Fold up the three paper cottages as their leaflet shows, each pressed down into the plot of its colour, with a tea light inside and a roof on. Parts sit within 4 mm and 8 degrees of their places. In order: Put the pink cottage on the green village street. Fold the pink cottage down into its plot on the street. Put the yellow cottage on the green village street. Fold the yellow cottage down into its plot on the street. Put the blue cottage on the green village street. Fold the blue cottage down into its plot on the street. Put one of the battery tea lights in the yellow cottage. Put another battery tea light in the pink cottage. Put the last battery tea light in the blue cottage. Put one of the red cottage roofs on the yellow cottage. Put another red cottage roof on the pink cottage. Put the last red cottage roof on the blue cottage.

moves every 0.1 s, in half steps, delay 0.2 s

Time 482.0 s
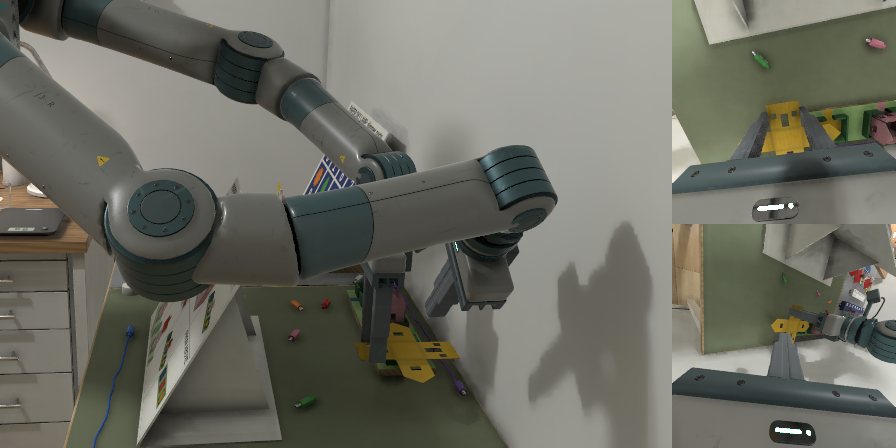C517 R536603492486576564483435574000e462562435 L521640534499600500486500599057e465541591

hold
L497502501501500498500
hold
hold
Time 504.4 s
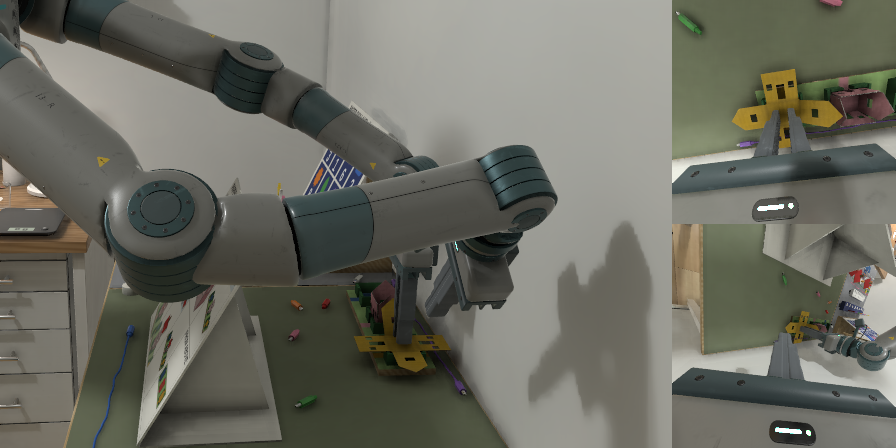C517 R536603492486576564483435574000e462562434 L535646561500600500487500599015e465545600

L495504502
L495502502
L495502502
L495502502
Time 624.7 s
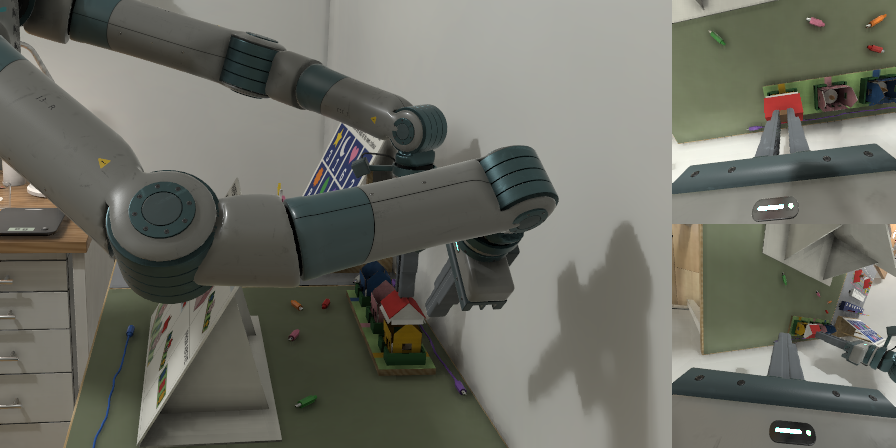C517 R537603492485576564483435574000e463562434 L534626562500600500486500599013e466541611

L497504501
L497504503
L497506503
L497506503
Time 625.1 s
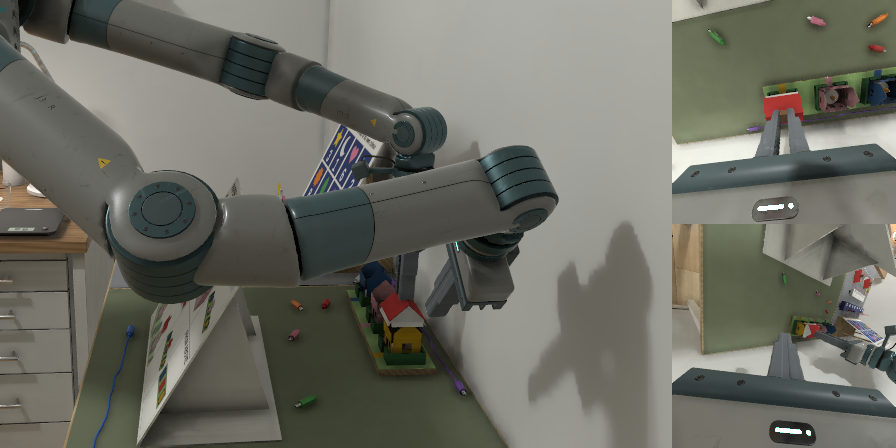C517 R537603492485576564483435574000e463562434 L534626562500600500486500599013e466542611

L497506503
L497506501
L497506501
L497506501
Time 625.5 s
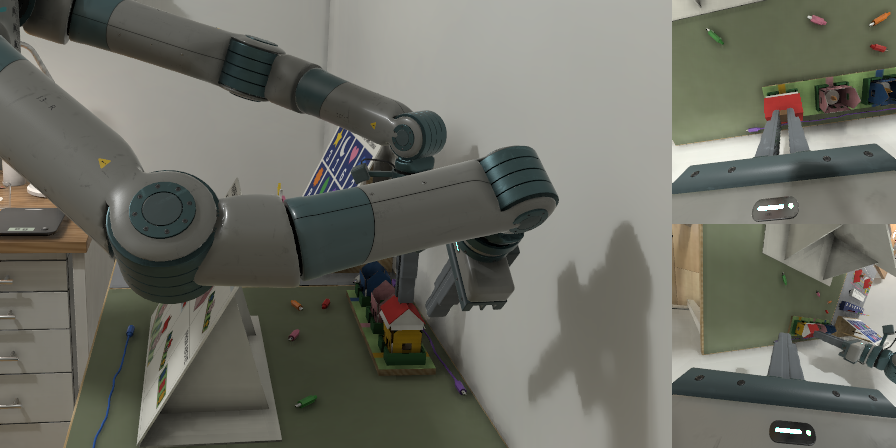C517 R537603492485576564483435574000e463562434 L534628562500600500486500599013e466543610

L497504501
L495504502
L495504502
L495506502
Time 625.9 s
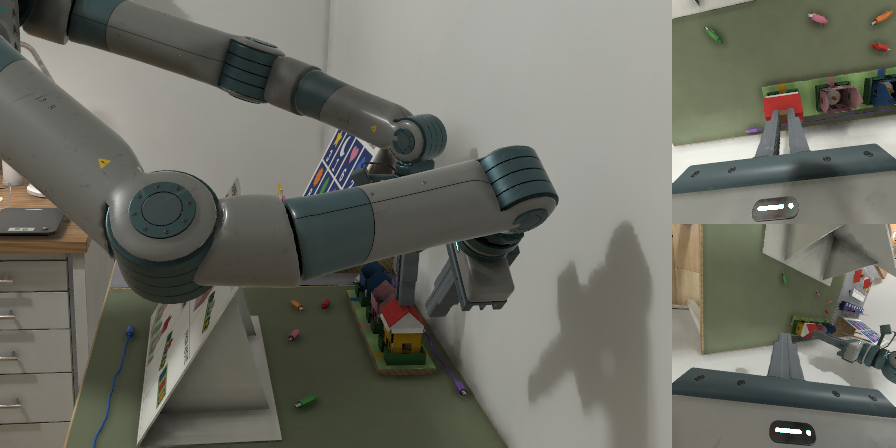C517 R537603492485576564483435574000e463562434 L534629562500600500486500599013e465543610

L495506502
L496506500
L496506500
L497504501
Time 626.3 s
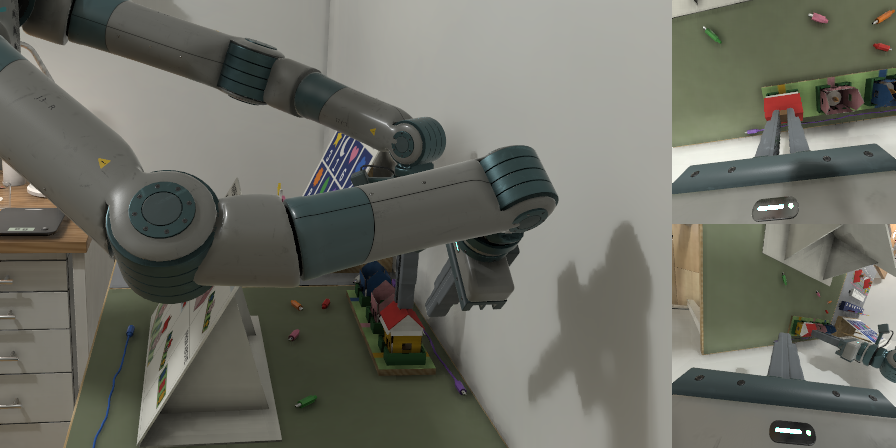C517 R537603492485576564483435574000e463562434 L534631562500600500486500599013e465544609

L497504503
L497504503
L497504503
L497504503
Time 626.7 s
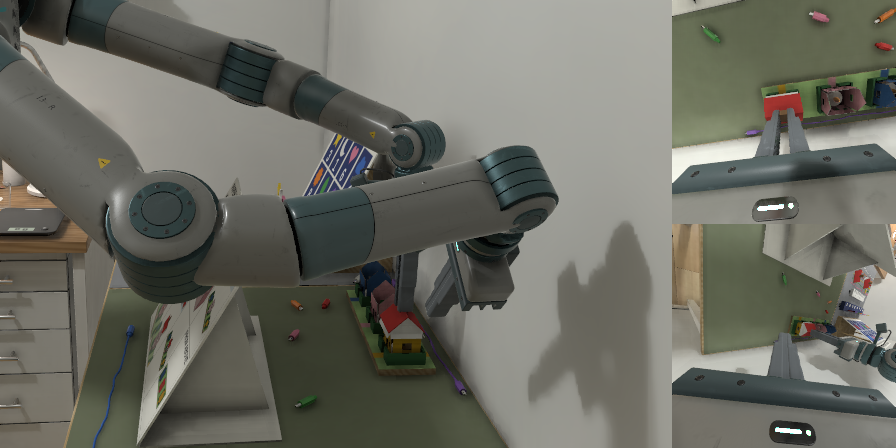C517 R537603492485576564483435574000e463562434 L534632562500600500487500599013e465545609

L497502501
L496502500
hold
L496502500
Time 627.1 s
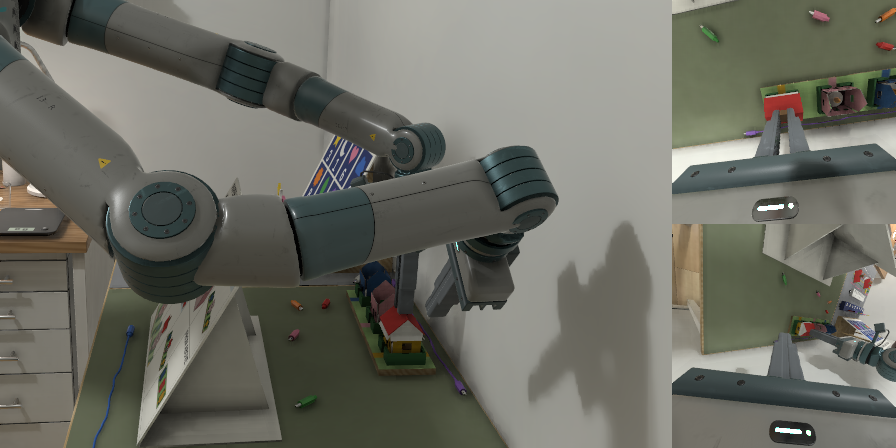C517 R537603492485576564483435574000e463562434 L534633562500600500486500599013e465545609

hold
L497502503
L497504503
hold
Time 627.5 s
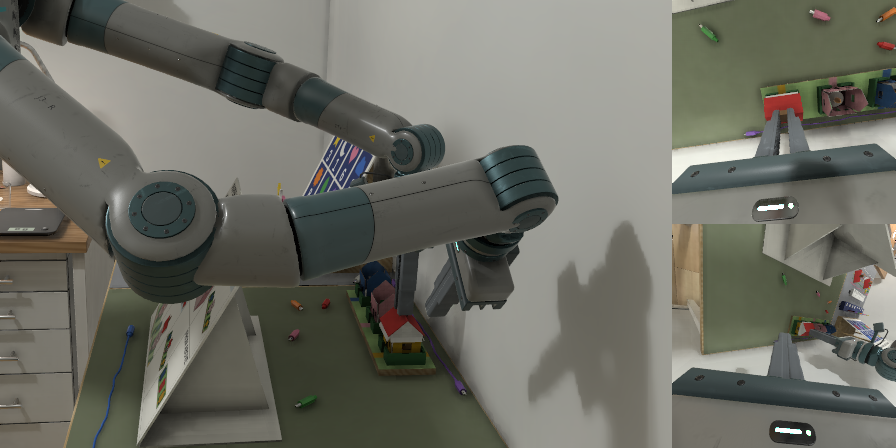C517 R537603492485576564483435574000e463562434 L534633562500600500486500599013e465545608

L497498503
hold
hold
hold
hold
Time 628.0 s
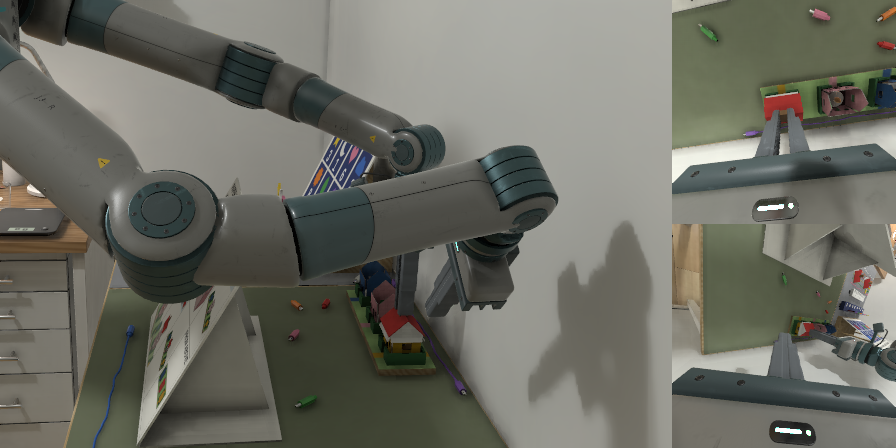C517 R537603492485576564483435574000e463562434 L535633562500600500486500599013e465545608

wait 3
L496500500
hold
L496502500
hold
L497504501
hold
hold
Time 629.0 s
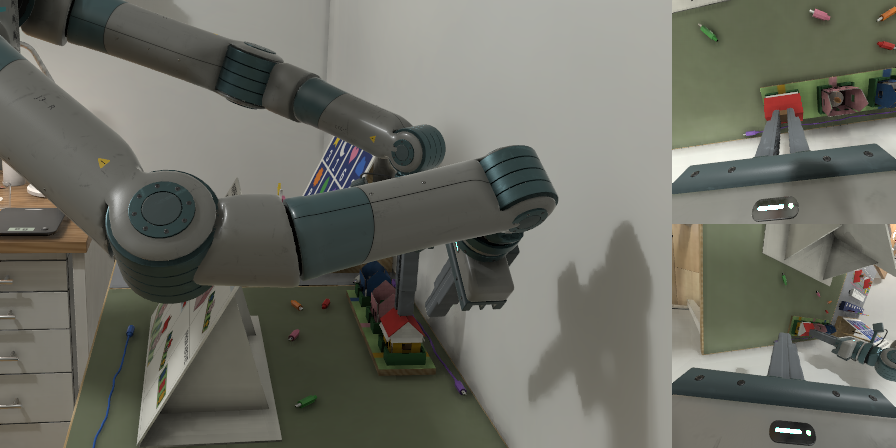C517 R536603492485576564483435574000e463562434 L535633562500600500486500599013e465545608

L495502502
hold
hold
hold
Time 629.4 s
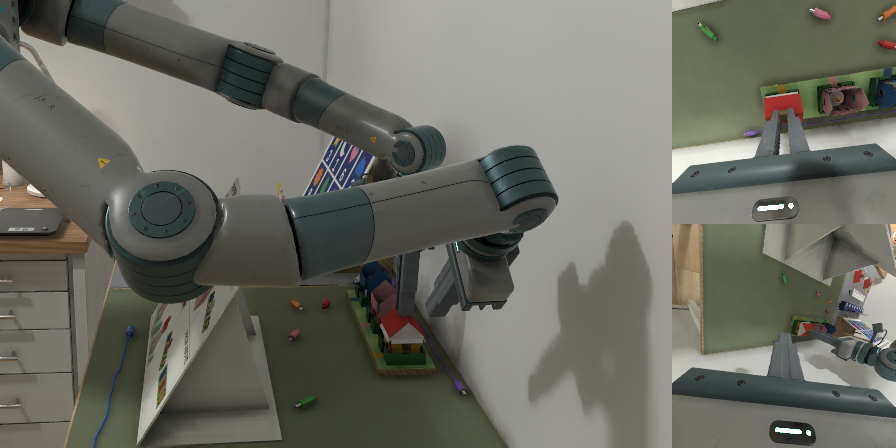C517 R537603492485576564483435574000e463562435 L535634562500600500487500599013e465546607

L495502502
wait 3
L495504502
hold
L495506502
L495508502
hold
hold
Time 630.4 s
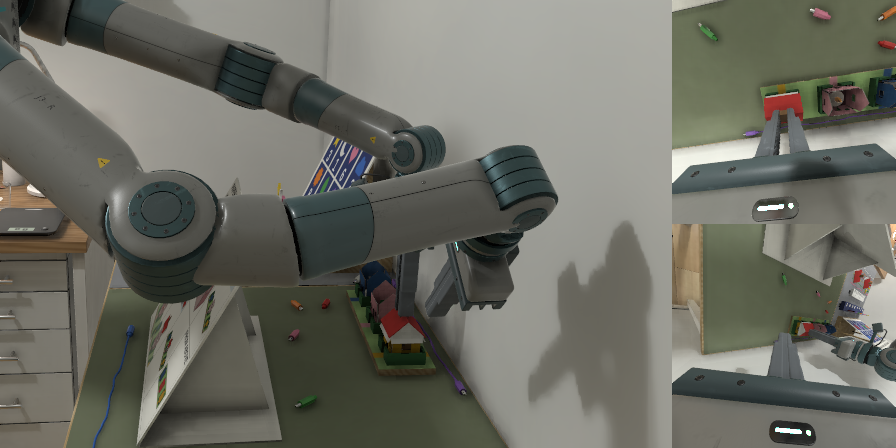C517 R536603492485576564483435574000e463562434 L535634562500600500487500599013e465546607

hold
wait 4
L494502504500500500490
L492498503500500500514
L494496504500500500513
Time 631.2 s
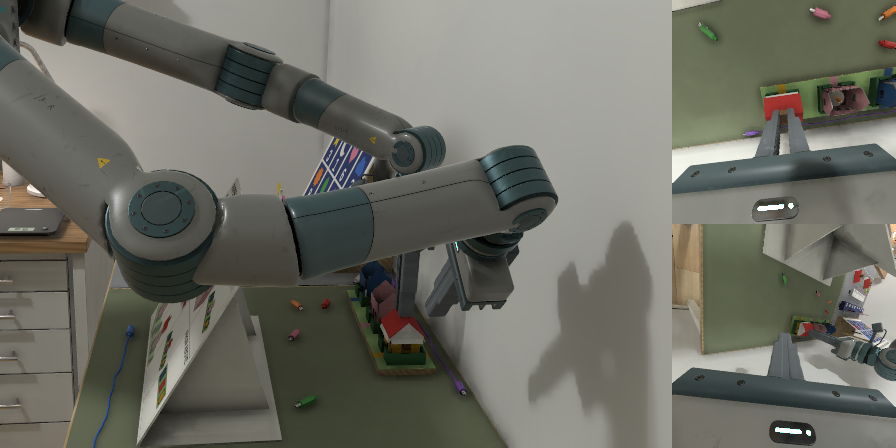C517 R536603492485576564483435574000e463562435 L535634562500600500487500599013e465546607

hold
hold
hold
hold
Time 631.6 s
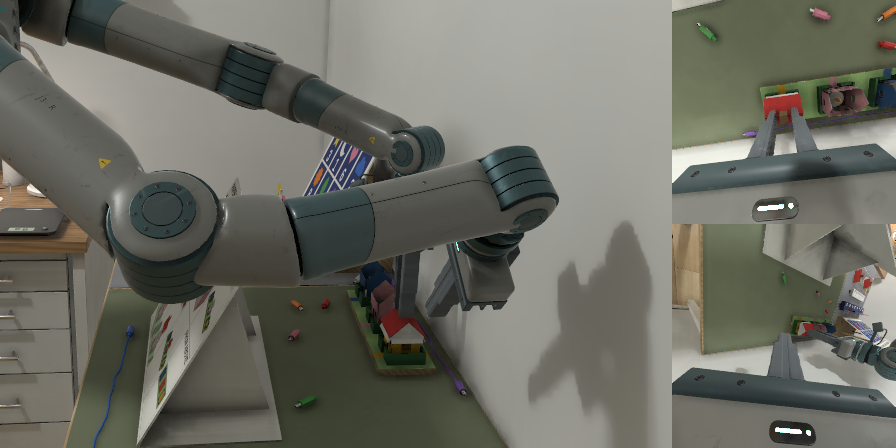C517 R537603492485576564483435574000e463562434 L534634562500600500487500599026e465546608

L496494500
L496488500
L495478502
L497468503
L497460503
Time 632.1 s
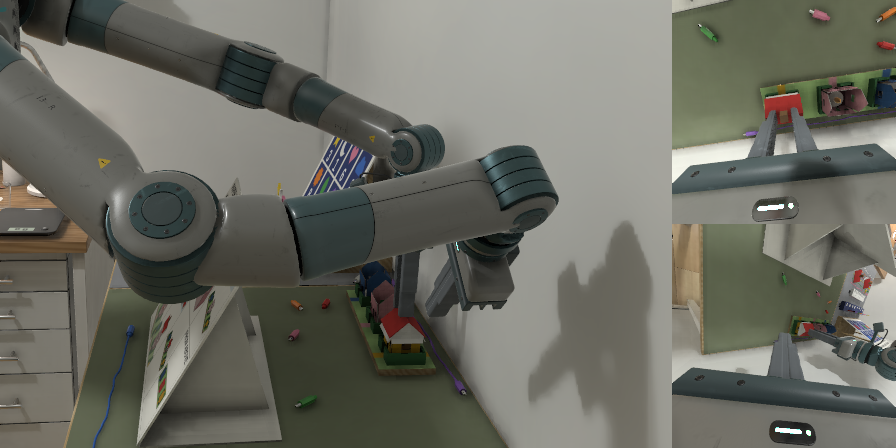C517 R537603492485576564483435574000e463562434 L534633562500600500487500599026e465545608

L497456503
L497460503
L497466503
hold
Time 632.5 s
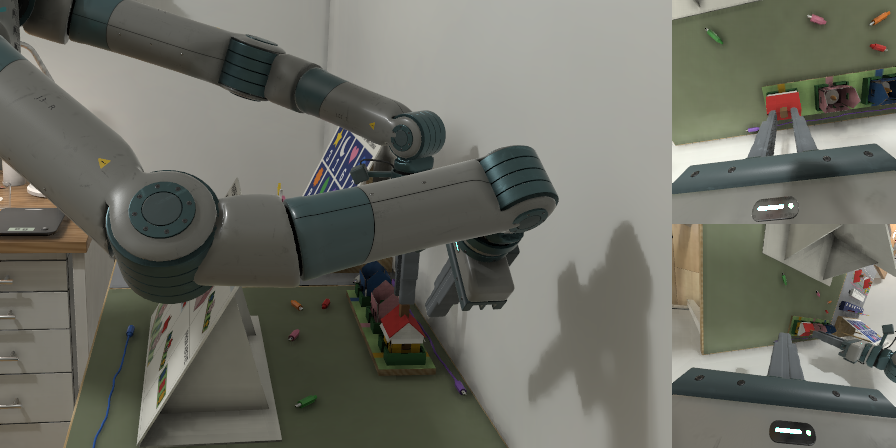C517 R537603492485576564483435574000e463562434 L534627562500600500487500599026e466542611

hold
hold
hold
L490496509500498500500
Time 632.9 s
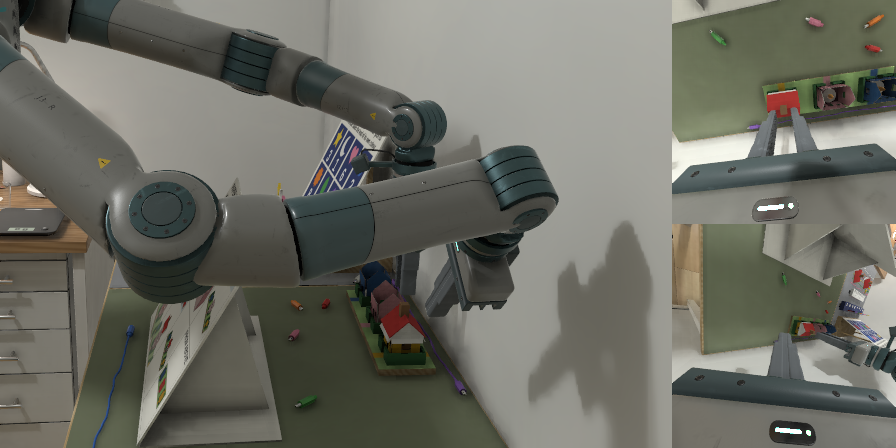C517 R537603492485576564483435574000e463562434 L534624562500600500487500599026e466540612

L483494519500494500500
L475492533500488500500
L467490547500484500504
L456488562500480500500
L446486575499476502500
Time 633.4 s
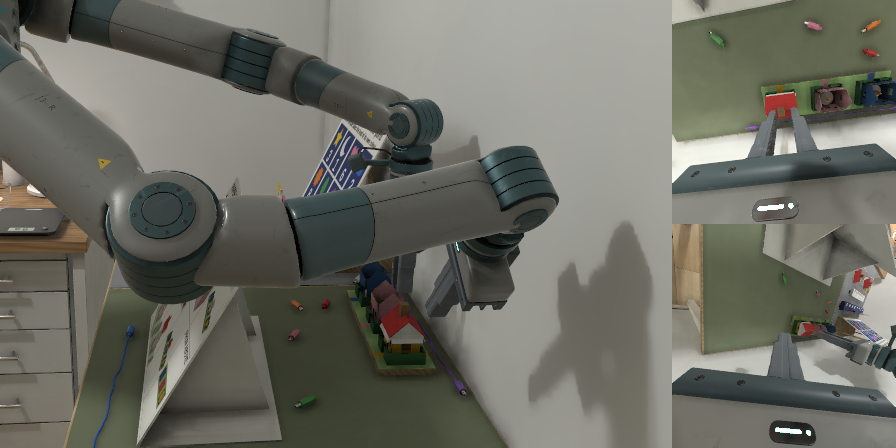C517 R537603492485576564483434574000e463562434 L533624563500600500485500599026e466540616

L444486580499474502497
L441488581499472502500
L441488581499472502500
L439490582499470502500
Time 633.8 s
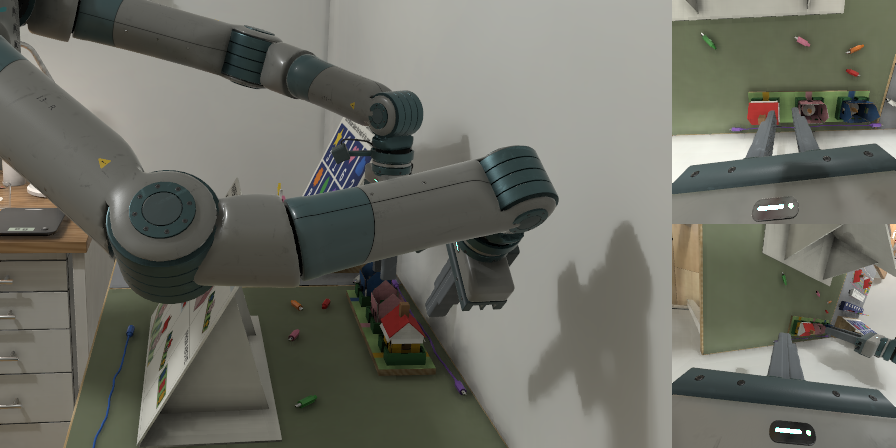C517 R537603492485576564483434574000e463562434 L526622573500600501473500596029e463540632

L439492582499470502500
L440496583499468502500
L444498585499468502504
L446498586500468500500
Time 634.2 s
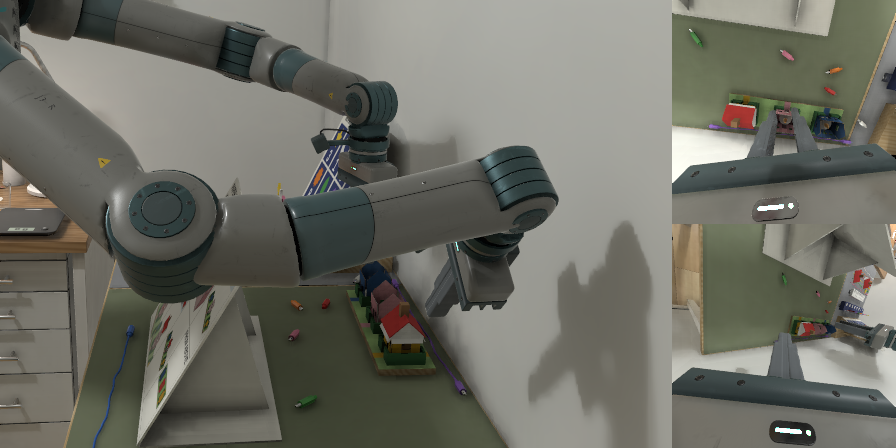C517 R537603492485576564483434574000e463562434 L516620588500600500456500590027e457539648

L445496587500466500500
L445496587500466500497
L445498587499466502500
L446500586499466502500
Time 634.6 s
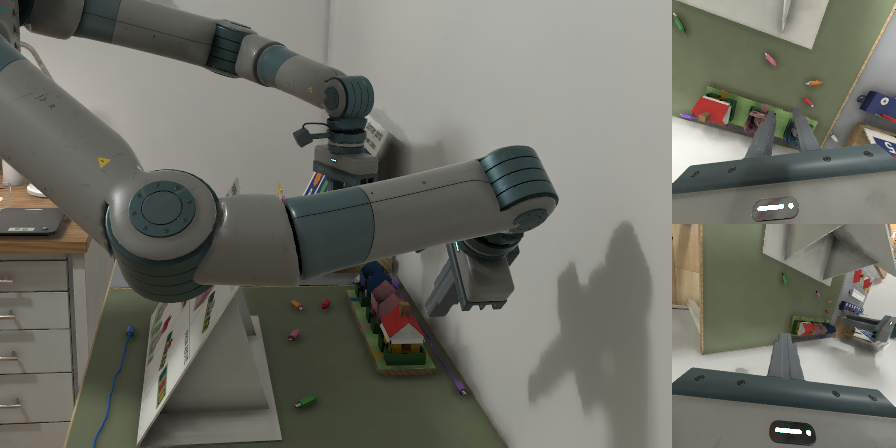C517 R537603492485576564483434574000e463562434 L508620601500600500440500580031e448539662

L444500585499466502500
L441500586500466500500
L440500585500468500500
L441500581500466500500
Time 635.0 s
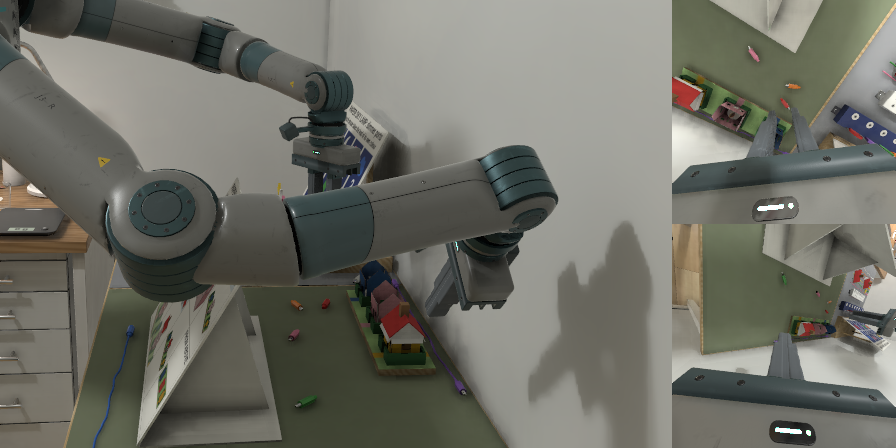C517 R536603492485576564483435574000e463562434 L500620613500600500428500569028e438539675

L441500572499466502500
L440502564501464503500
L436504553501462503500
L433506545500460500500
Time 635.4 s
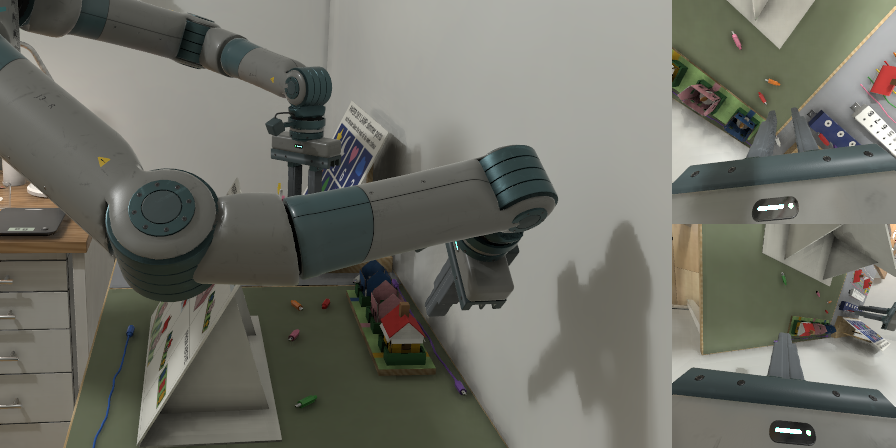C517 R536602492485576564483435574000e463562434 L490620629501600500414501552028e427539686

L431506540500458500500
L429506539500458500500
L429506539500458500500
L431506540500458500500
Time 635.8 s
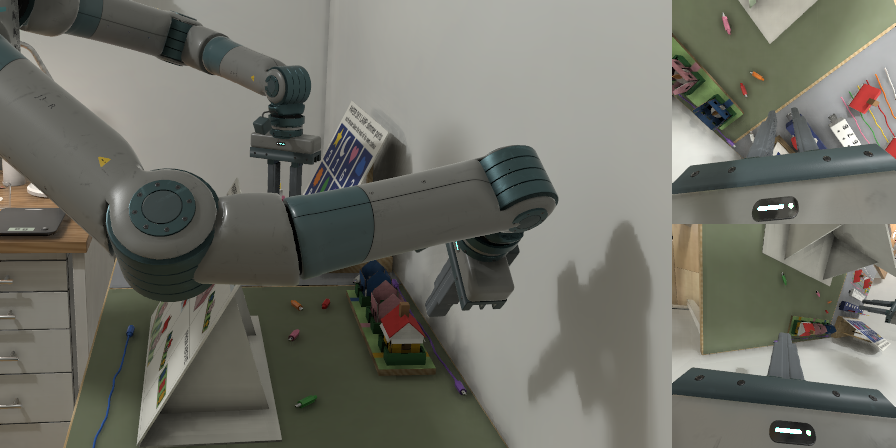C517 R537603492485576564483435574000e463562435 L480621637500600500405500532028e416539693

L429508539499458502500
L429508539499458502505
L430508537499458502500
L430506537500458500497
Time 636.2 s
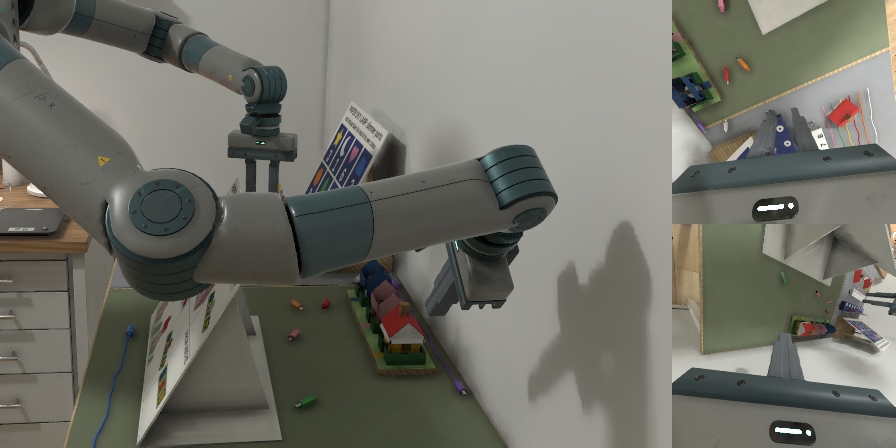C517 R536602493485576564483435574000e463562435 L468623643500600500400500508028e405538699

L430506535500458500500
L430506537500458500500
L430510537500458500500
L427514538500460500500
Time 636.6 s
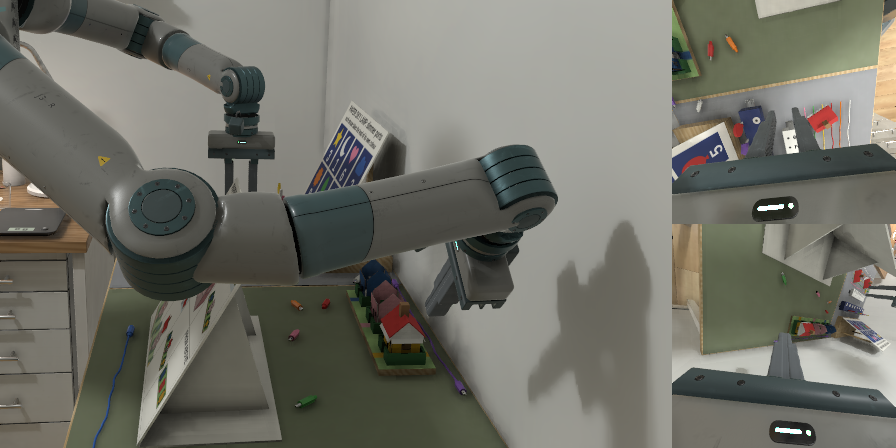C517 R536602493485576564483435574000e463562435 L457624649500600500401500484030e394537704

L424522539500460500500
L423530543500462500500
L421534542499464502500
L423538543499466502500
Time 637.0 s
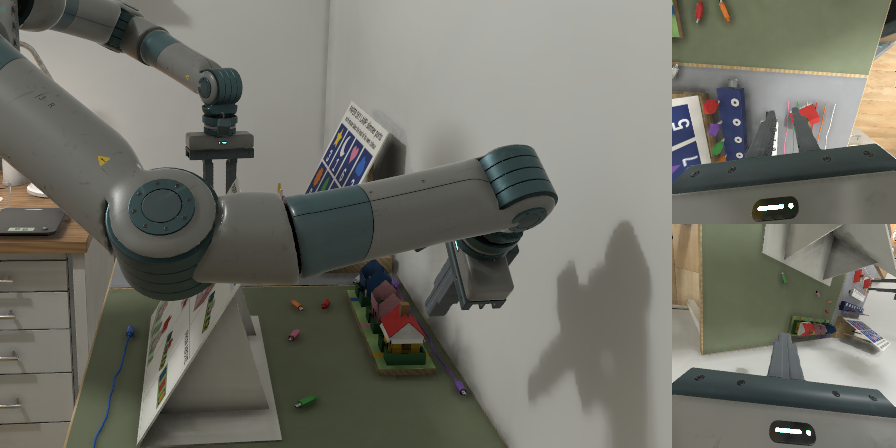C517 R536602493485576564483435574000e463562435 L446626656500600500408500462030e382534707

L435542535500474500500
L450546526500482500500
L469540517500490500500
L481532509
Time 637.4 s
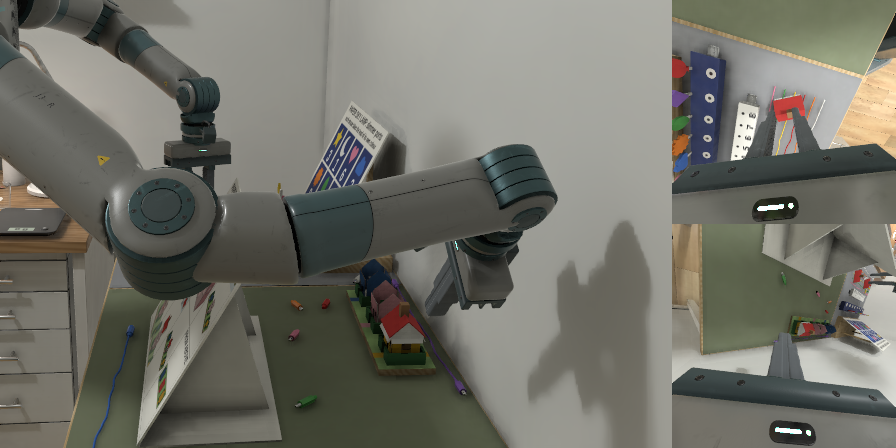C517 R536602493485576564483435574000e463562435 L434633663500600499417499445030e370532709

L489520504
hold
hold
hold
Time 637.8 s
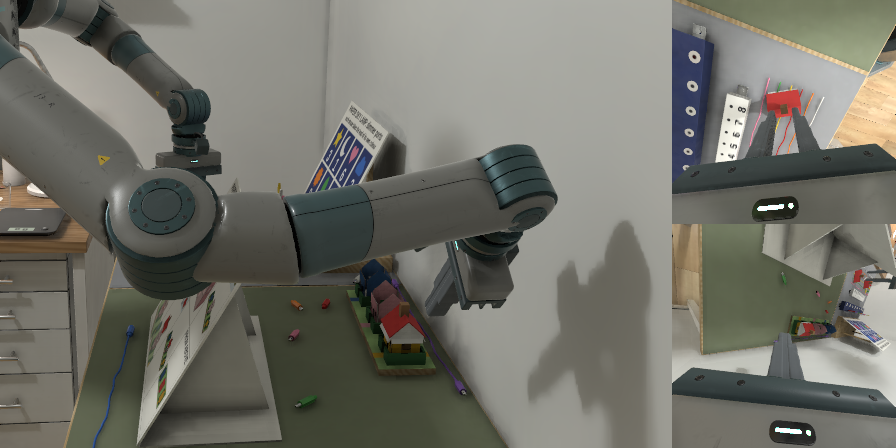C517 R537602493485576564483435574000e463562435 L430639665500600499419499441030e368532709

hold
hold
hold
L502498496
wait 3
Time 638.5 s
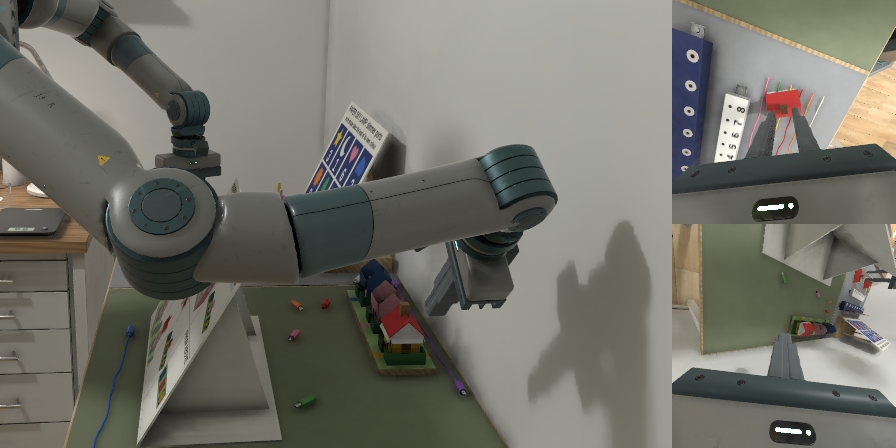C517 R536602493485576564483435574000e463562435 L430639665500600499419499441030e368532709

hold
L498500499
L498502499500500500503
L498506499
L498510499502500501495
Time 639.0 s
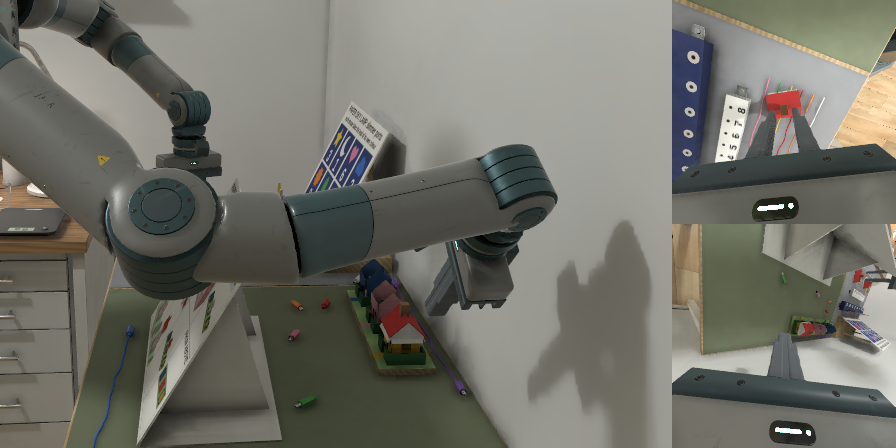C517 R536602493485576564483435574000e463562435 L430639665500600499419499441030e368532709

L499514497
L497518497
L497520497
L497520497501500498497
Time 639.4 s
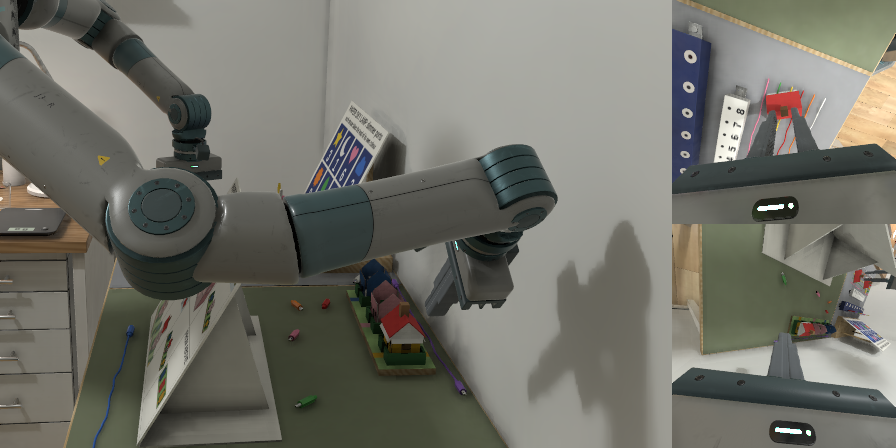C517 R536602493485576564483435574000e463562435 L430641665499600500419499441027e369533709

L500518496501500498507
L500514496
L499512497
hold
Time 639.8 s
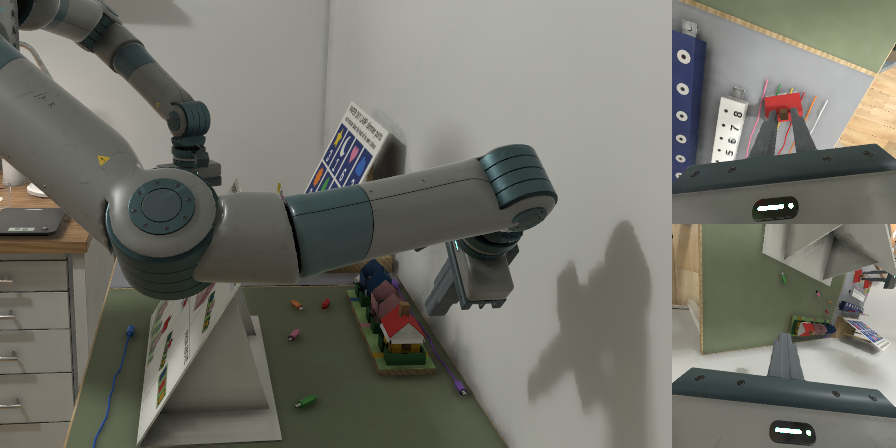C517 R536602493485576564483435574000e463562435 L430645664500600500419500441024e370535709

L498504499
hold
hold
hold
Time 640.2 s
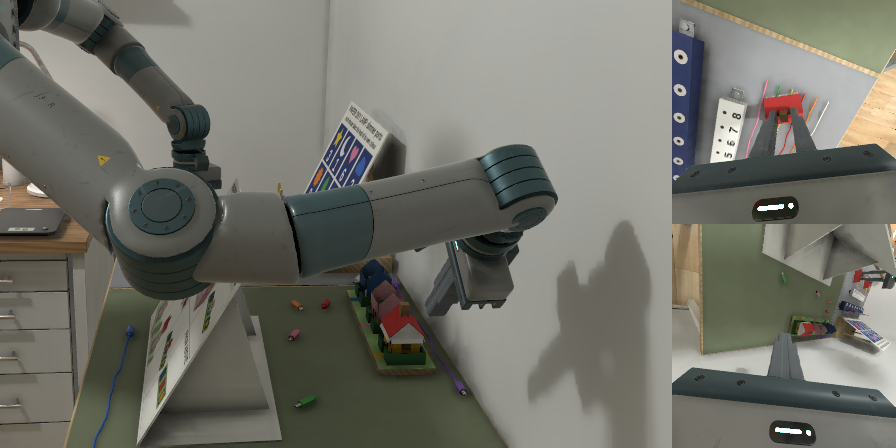C517 R536602493485576564483435574000e463562435 L430646664500600500419500441024e371536708

L498498499500500500494
hold
L498498499500500500494
hold
L498498499500500500496
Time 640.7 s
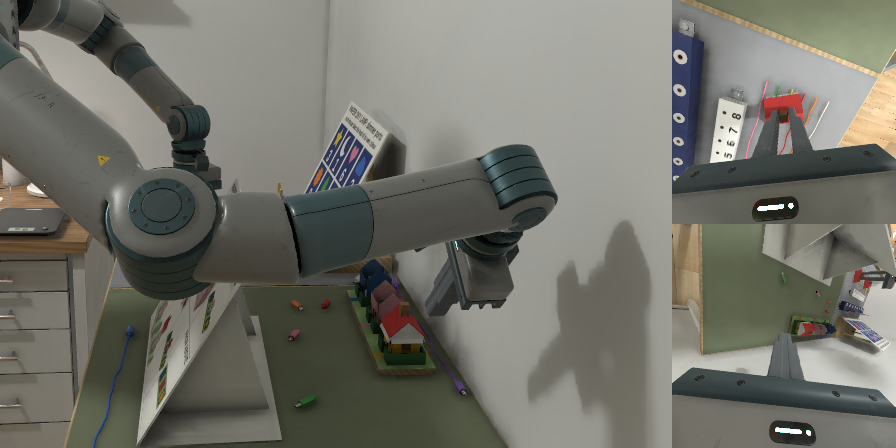C517 R536602493485576564483435574000e463562435 L430646664500600500419500441018e371536708

hold
L499498497500500500496
L499498497500500500504e509496499
hold
L498498499
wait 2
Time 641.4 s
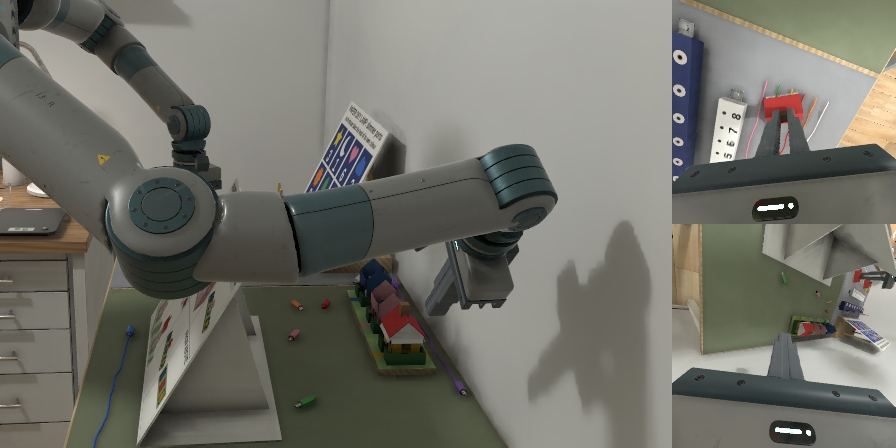C517 R536602493485576564483435574000e463562435 L430646664500600500419500441013e371536708

L498488499
L496478498
L496460498
L497446497
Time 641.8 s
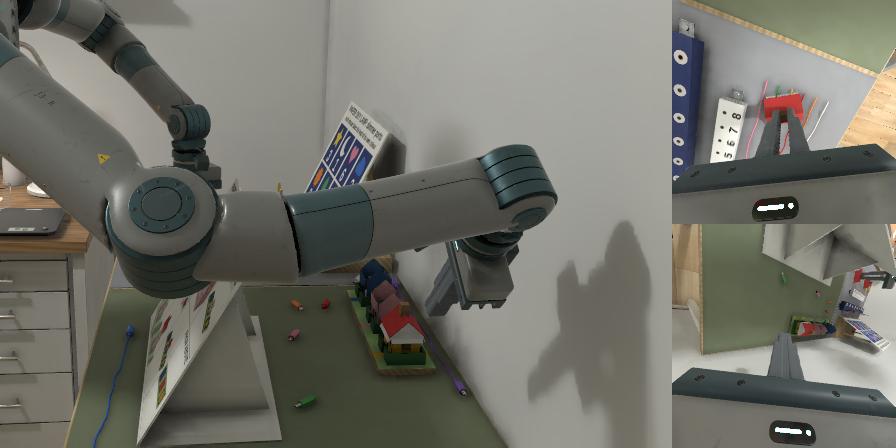C517 R536602493485576564483435574000e463562435 L430646664500600500419500441013e371535708

L505436493501504498500
L514432488501512498500
L525438482500522500500
L534446477502532501500
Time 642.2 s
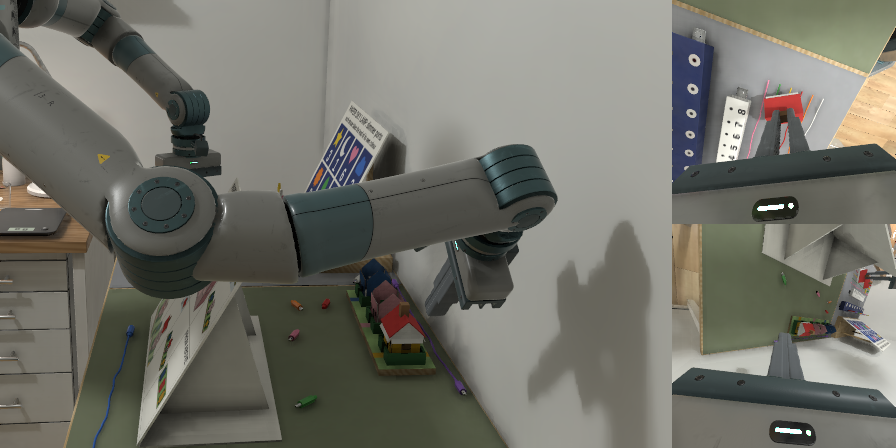C517 R536602493485576564483435574000e463562435 L431637663500600500418501442013e369532709

L540452473500536500500
L541456470500538500500
L540456467500540500500
L542458468500540500500
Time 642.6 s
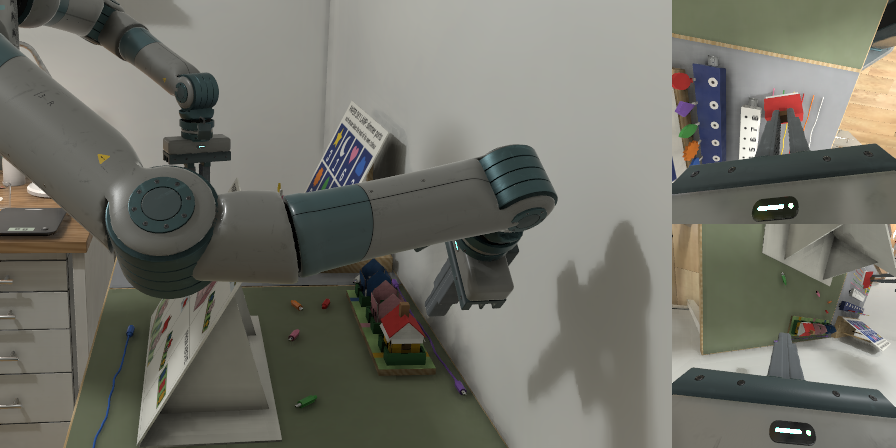C517 R537603493485576564483435574000e463562435 L436629660500600500410501457013e372531709

L545462467500540500500
L549468467500540500500
L552476466500540500500
L554482465502538501500e571510482
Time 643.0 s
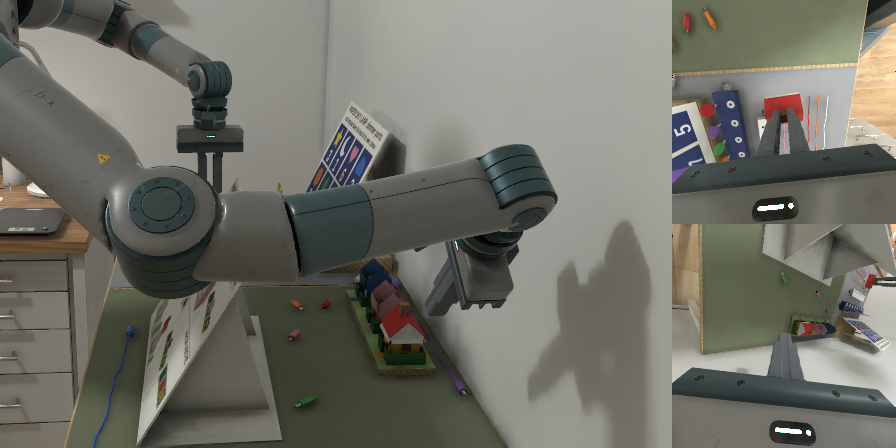C517 R536602493485576564483435574000e463562435 L443622655500600500402500478013e379532708

L556488465502538501500
L558492466500540500500
L560494467500540500500
L561492465501540498500
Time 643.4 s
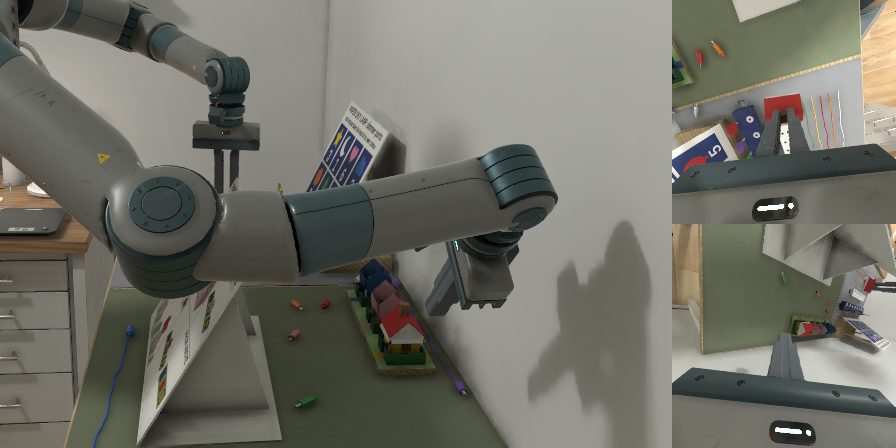C517 R537602493485576564483435574000e463562435 L451620650500600501400500497013e389534705

L561492465501538498500
L561492465501538498500
L561490465500540500500
L559490464500540500500
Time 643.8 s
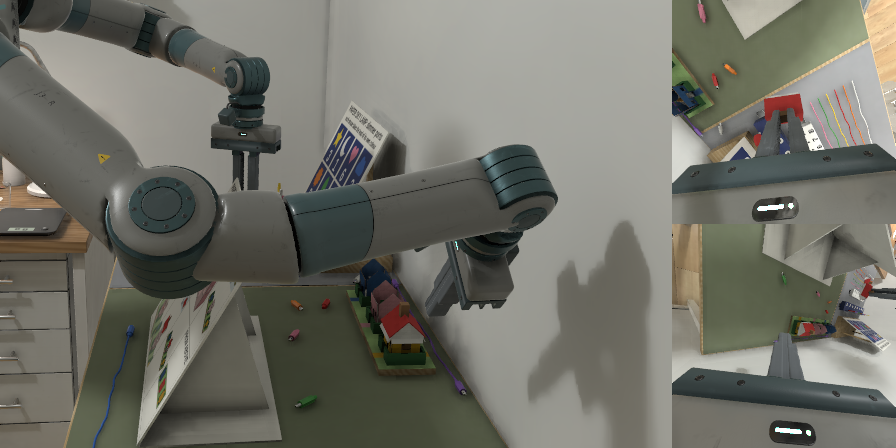C517 R537602493485576564483435574000e463562435 L461619645500600501402500520013e400536702

L557490464500540500500
L556492465501540498500
L558494466501540498500
L558492466501538498500
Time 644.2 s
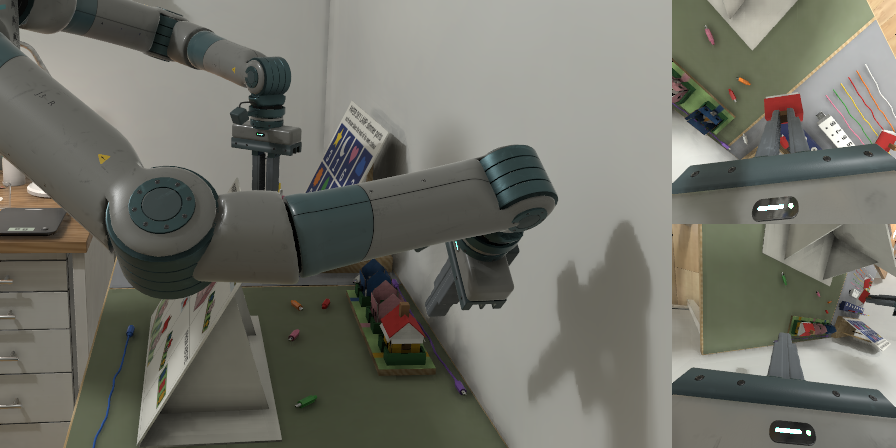C517 R537603493485576564483435574000e463562435 L471618639500600501409500541013e410537697

L560492462500538500500
L559492458500538500500e566496457
L559494449500538500500
L561494439501536498500
